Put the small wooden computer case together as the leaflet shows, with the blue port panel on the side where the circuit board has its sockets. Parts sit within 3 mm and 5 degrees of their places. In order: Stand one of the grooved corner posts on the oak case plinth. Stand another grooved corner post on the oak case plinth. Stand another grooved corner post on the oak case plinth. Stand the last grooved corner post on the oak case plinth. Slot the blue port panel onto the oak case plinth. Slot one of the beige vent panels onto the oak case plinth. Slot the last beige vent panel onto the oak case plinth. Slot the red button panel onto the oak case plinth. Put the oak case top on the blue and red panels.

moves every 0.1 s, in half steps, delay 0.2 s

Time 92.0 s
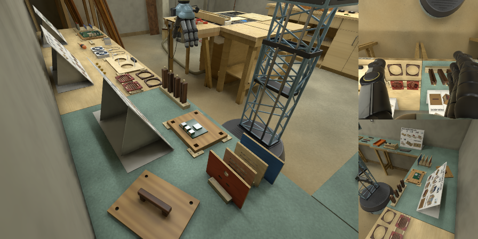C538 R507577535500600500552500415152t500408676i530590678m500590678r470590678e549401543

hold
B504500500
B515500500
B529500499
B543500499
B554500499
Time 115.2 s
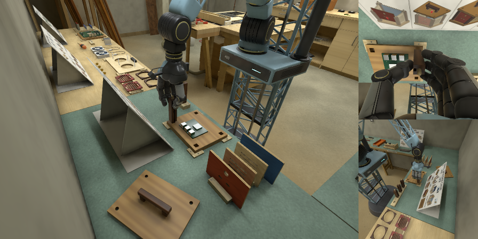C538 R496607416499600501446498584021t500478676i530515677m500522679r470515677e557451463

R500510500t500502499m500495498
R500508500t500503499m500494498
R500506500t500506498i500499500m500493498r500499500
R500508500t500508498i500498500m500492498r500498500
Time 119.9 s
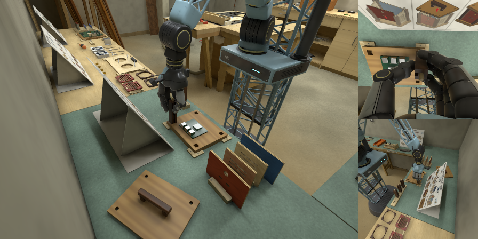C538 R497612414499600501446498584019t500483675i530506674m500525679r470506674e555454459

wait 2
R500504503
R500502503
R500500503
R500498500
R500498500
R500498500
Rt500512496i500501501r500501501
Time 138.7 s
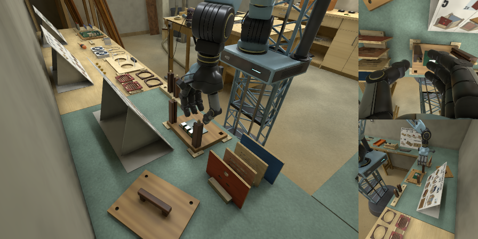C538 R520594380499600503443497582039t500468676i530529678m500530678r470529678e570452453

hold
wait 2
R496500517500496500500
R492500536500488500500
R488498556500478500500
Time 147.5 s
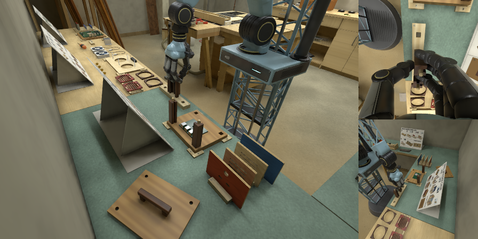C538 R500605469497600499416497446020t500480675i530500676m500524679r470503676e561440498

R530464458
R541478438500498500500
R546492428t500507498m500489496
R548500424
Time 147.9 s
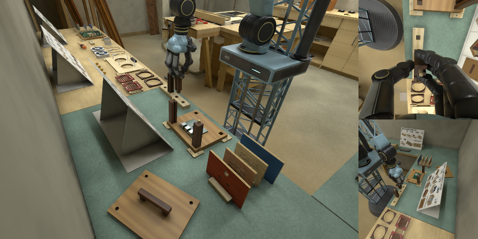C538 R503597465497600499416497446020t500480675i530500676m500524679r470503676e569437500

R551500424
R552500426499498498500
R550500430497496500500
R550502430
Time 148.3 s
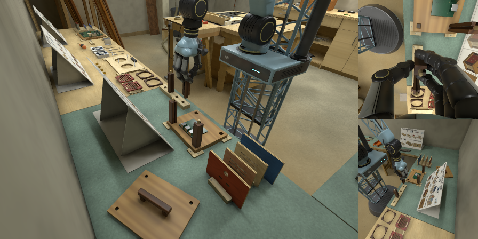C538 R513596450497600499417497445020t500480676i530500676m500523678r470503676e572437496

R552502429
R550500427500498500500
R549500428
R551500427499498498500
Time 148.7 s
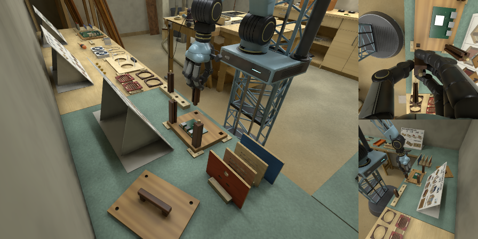C538 R523596435497600498417496444020t500480676i530500676m500523678r470503676e574437491

R551500424497498500500
R549500425
R551500427500496500500
R549500425
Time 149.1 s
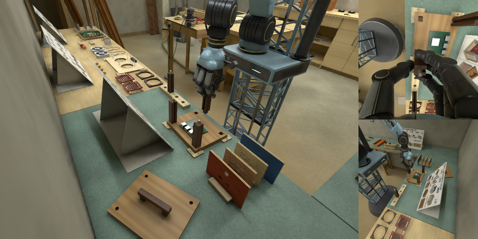C538 R534596420497600498418496442020t500480676i530500676m500523678r470503676e574439485

R548502427
R541514441
R530528455497500500500e484516461
R516536476
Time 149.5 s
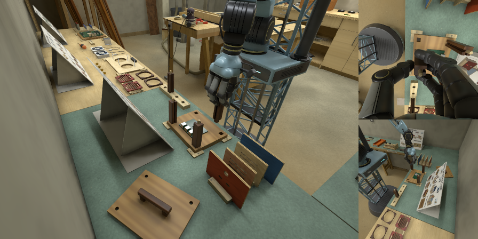C538 R544597405496600499419496441020t500480676i530500676m500523678r470503676e575441477

R503532492
R500520500
hold
hold
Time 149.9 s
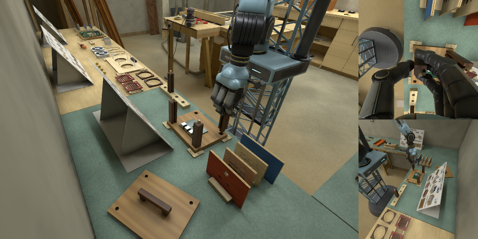C538 R548603399496600498419496441020t500480676i530500676m500523678r470503676e572444469

hold
R498502501500502500500
R497506503
R498508501500502500500
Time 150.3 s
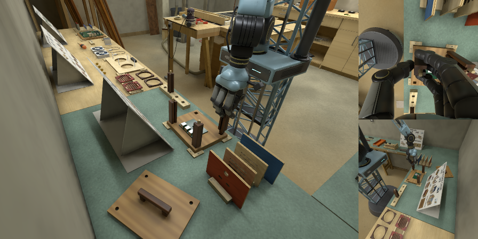C538 R548604399497600498419496441020t500480676i530500676m500523678r470503676e571444469

R498508501
R500506500
R500506500
R500506500
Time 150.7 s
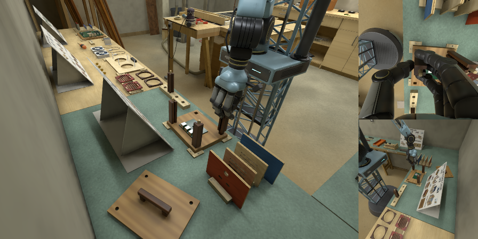C538 R547605399496600498419496442020t500480676i530500676m500523678r470503676e571445468

R498506501
hold
hold
R500500500
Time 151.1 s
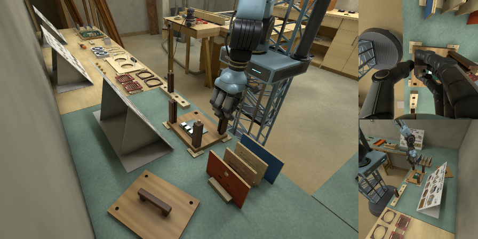C538 R547607399497600498419496442020t500480676i530500676m500523678r470503676e570445467

Rt500506498m500488496
hold
R500502500
R500504500
R500508500
R500510500
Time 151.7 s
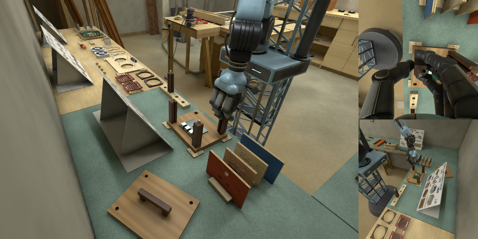C538 R547607399496600498419496442020t500480676i530500676m500523678r470503676e570445467

R501512502
R501510502
R500508500
R500506500
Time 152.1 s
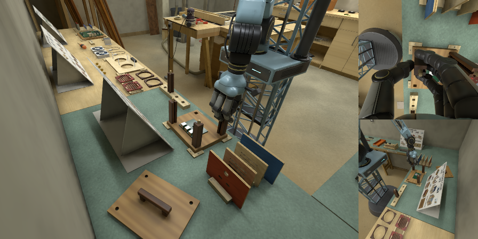C538 R547610399496600498419496442020t500480676i530500676m500523678r470503676e569446465

hold
R500506500
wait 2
Rt500505499m500491498
Rt500502499m500497499
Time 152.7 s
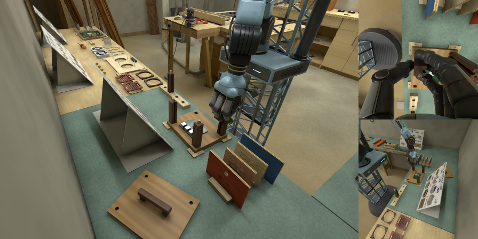C538 R547610399496600498419496442021t500479676i530500676m500523678r470503676e569447464

R500502500t500499500m500501500
R500500500i500501500r500501500
Rt500499500i500502500m500501500r500502500
Rt500499500
Rt500497500i500504500m500503500r500504500
Rt500493500i500510501m500507500r500510501
Rt500490500i500517502m500509500r500518502
R501496502t500490500i500518502m500509500r500519502
R501486502t500494500i500519501m500505500r500515501
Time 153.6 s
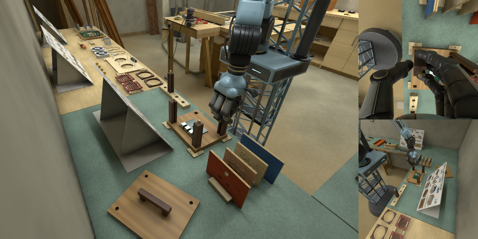C538 R547610398496600498419496442029t500475676i530505676m500528678r470508676e569447464

R500472503t500498500m500502500
R498458501t500501500m500499500
R497448500t500502500m500498500
R499446498m500497500r500501500
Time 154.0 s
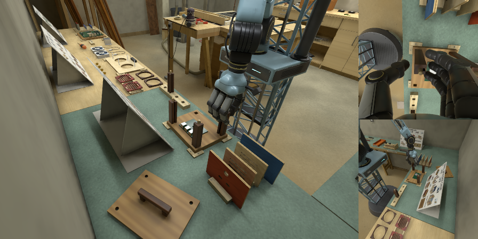C538 R548607399496600498418496442046t500466676i530526678m500535678r470528678e570445466

R500448500m500497500
R500458500m500497500
R500470500m500497500
R500486500
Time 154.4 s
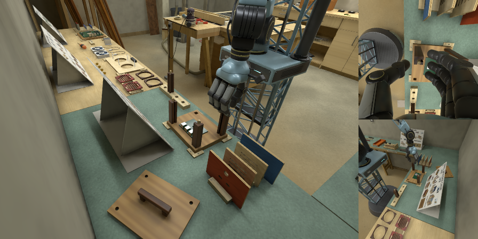C538 R547597399496600497419495442041t500468676i530529678m500533678r470529678e574442474

hold
hold
R491498514
R479498531
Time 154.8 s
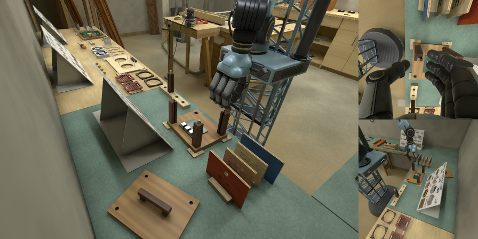C538 R547593399496600498418496442038t500468676i530529678m500530678r470529678e576440477

R465496551
R454496563
R448496572500502500500
R446498576
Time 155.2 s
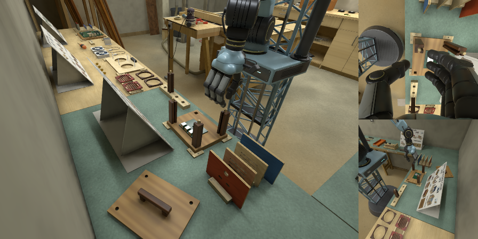C538 R542592406496600497419496442038t500468676i530529678m500530678r470529678e576439480

R446498578
R446496578
R448498580502502499500
R446500578
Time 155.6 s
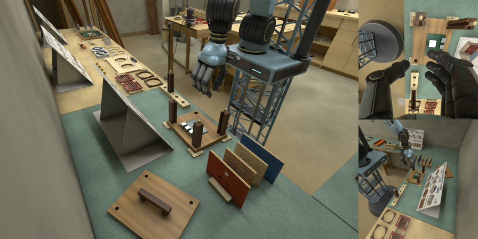C538 R531592422497600497418496443038t500468676i530529678m500530678r470529678e576437488

R448502577503502500500
R448500577
R451498575501502502500
R452498576
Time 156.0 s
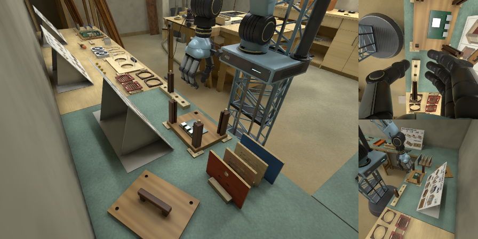C538 R521592438497600498417496444038t500468676i530529678m500530678r470529678e576436494

R452498576
R449498576502502499500
R448502577
R446504578
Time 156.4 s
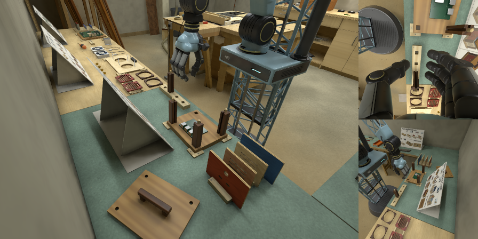C538 R511591453497600497417496444038t500468676i530529678m500530678r470529678e576436499

R445502580
R445500580
R449506579
R455518571
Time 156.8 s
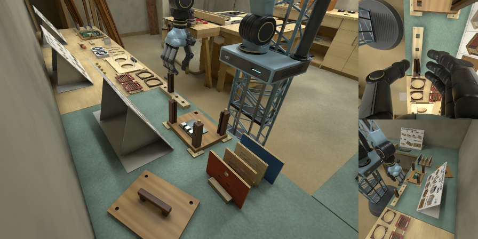C538 R500592470498600498417497445038t500468676i530529678m500530678r470529678e572436502

R473540545
R489556518
R498556504
R501546502
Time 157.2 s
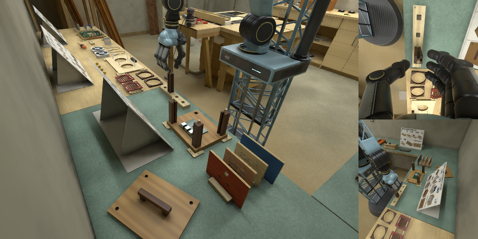C538 R492597482498600498417497445038t500468676i530529678m500530678r470529678e565438503

R501536502
R502530499
R500522497
R502516499
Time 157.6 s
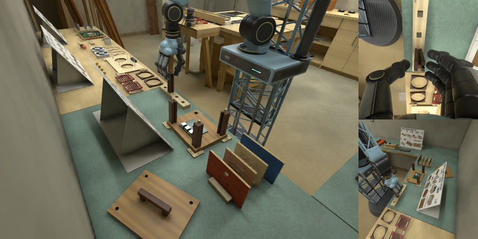C538 R492607482498600498417497445038t500468676i530529678m500530678r470529678e556441501

R500510500
hold
hold
hold
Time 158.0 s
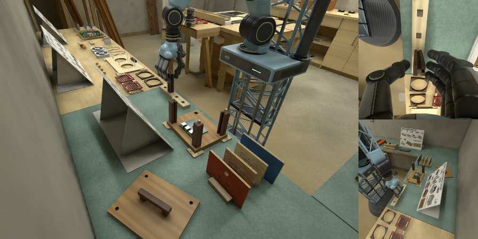C538 R492610482498600498417497445038t500468676i530529678m500530678r470529678e553443500

Rt500504500i500498501m500496500r500497500
Rt500505500i500496501m500495500r500495500
Rt500505500i500496500m500495500r500495500
Rt500505500i500494500m500495500r500495500
Rt500505500i500494500m500495500r500495500
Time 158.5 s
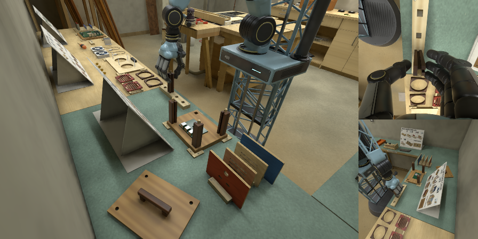C538 R492610482497600498417497445031t500472676i530527678m500526678r470526678e552443500

Rt500505500i500495500m500495500r500495500
Rt500505500i500494500m500495500r500495500
Rt500500499i500494500m500499500r500495500
Rt500499500i500494500r500495500
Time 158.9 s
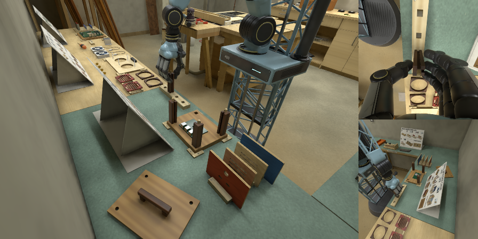C538 R492610482497600498417497445023t500476676i530520678m500522679r470520678e553443500

Ri500494500r500495500
Ri500494500r500495500
Ri500494500r500495500
Ri500494500r500495500
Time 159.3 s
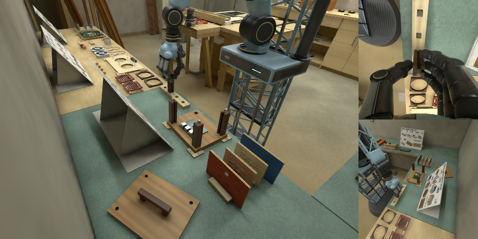C538 R492610482497600498417497445023t500475676i530513678m500522679r470515678e553443500

Rr500495500
Rt500503499i500499499m500497499r500499499
Rt500507498i500498499m500495499r500499499
Rt500510496i500497498m500493498r500498498
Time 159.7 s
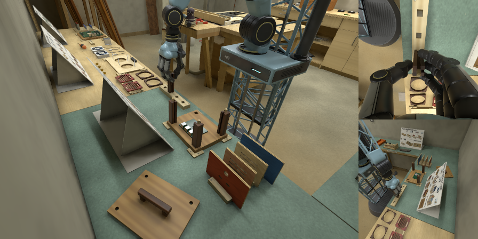C538 R492610482497600498417497445023t500475676i530507679m500522679r470509678e553443500

Rt500510497
Ri500497498m500491497r500497499
Ri500498499
hold
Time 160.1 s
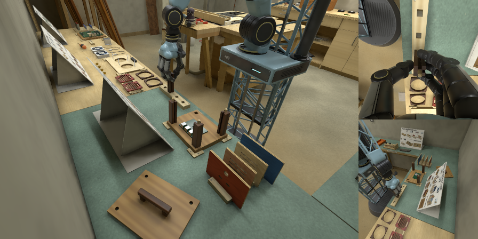C538 R492610482497600498417497445021t500479675i530504677m500523679r470507676e552443500

Rm500490497
hold
R500496500
R500494500
R498490501
R498486501
R500482500
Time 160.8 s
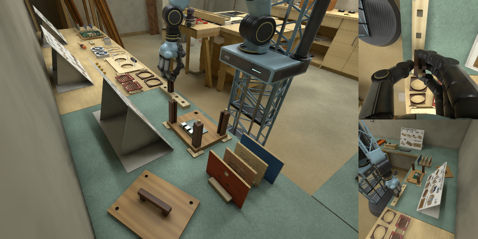C538 R492609482497600498417497445020t500479675i530503676m500523679r470505676e553442500

R502478499
R502472499
R500466500
R506464489
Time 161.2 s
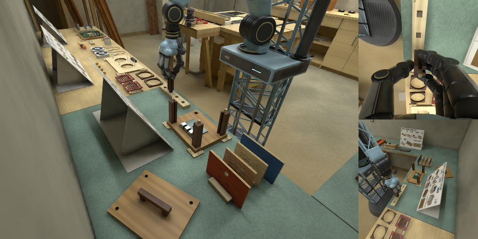C538 R492606482497600498417497445020t500479675i530503676m500523679r470505676e556441501

R522466468
R535474446
R544486432
R548496427
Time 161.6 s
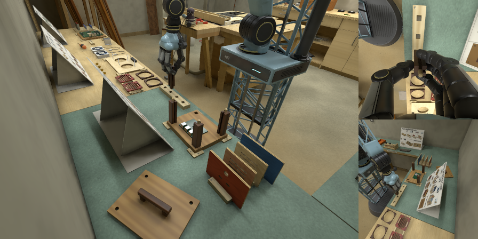C538 R494599479497600498416497445020t500479675i530503676m500523679r470505676e563438502

R551502427500500500500
R551502427
R549502428
R547502430
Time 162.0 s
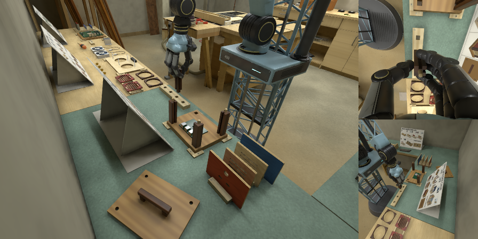C538 R503597465497600499416497445020t500479675i530503676m500523679r470505676e569437499

R550502430497498500500
R551500427
R549500425
R543508434
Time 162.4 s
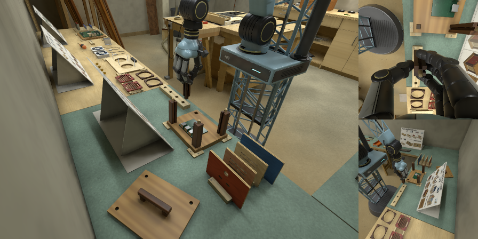C538 R513598450497600498417496445020t500479675i530503676m500523679r470505676e572437494

R537520444m500489496
R524530463
R511534482
R503526497
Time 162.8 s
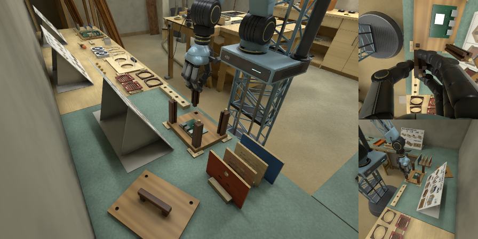C538 R522600436497600498417496444020t500479675i530503676m500523679r470505676e572438489

hold
hold
R500500500
hold
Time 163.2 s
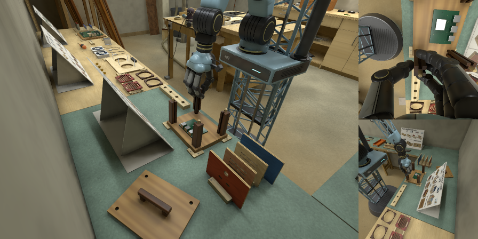C538 R524605434497600498417496444020t500479675i530503676m500523679r470505676e568440485

hold
R500502500
R499504498
R499506498
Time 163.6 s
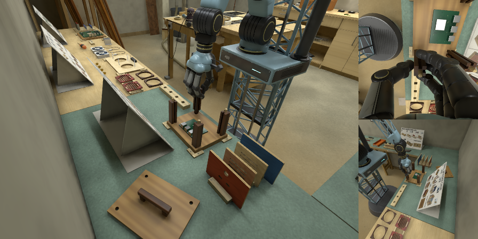C538 R524605434497600498417496444020t500479675i530503676m500523679r470505676e568440485

R499506498
R498506501
R498506501
R501506502
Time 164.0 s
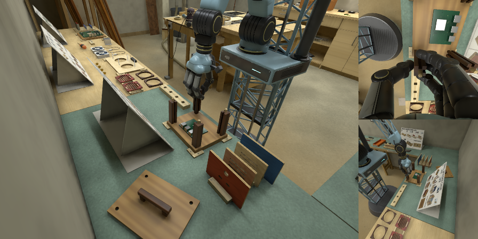C538 R524606434497600498417496444020t500479675i530503676m500523679r470505676e567440484

hold
hold
R500500500
hold
